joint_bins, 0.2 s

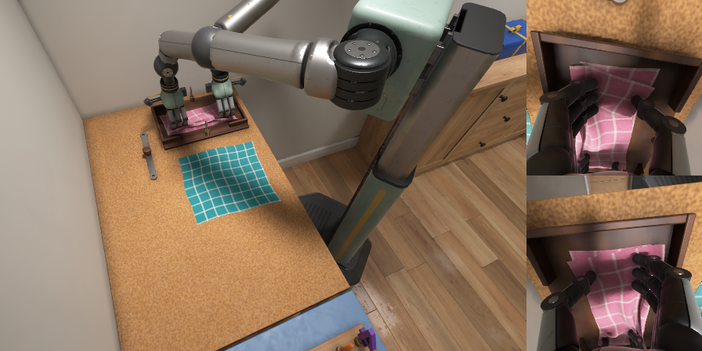R joints 85 -2 -122 65 -60 9 20, 550 10 32, -2 -1 -100, -78 62 1, 53, tips 0 -36 145, 23 34 146, 0 34 146, -23 34 146. L joints 82 4 -126 40 -59 20 -80, 668 154 33, 1 2 -100, 83 -56 0, 48, tips 0 34 145, 23 -32 147, 0 -31 146, -23 -31 147. Torso joints 793. Base. Camera 11 799 903, 23 -54 -81, -88 -47 7

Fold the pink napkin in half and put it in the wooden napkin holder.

128 128 129 129 128 127 129 127 128 126 128 128 128 128 128 128 128 128 131 128 128 129 129 129 126 126 132 119 128 131 128 128 127 128 128 126 128 128 125 128 128 128 128 128
